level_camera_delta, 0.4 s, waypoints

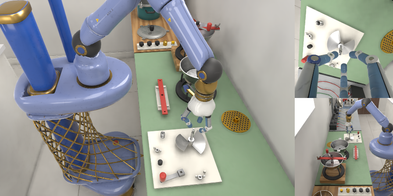R 183 617 483, 2 100 -1, 100 -2 -3, 34, tips 0 -25 146, 21 12 146, -22 12 146. Base. Camera 755, 0 70 71, 100 1 0

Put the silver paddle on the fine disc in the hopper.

R491548497500500501492t500504499i495497498m506497498 B500500500
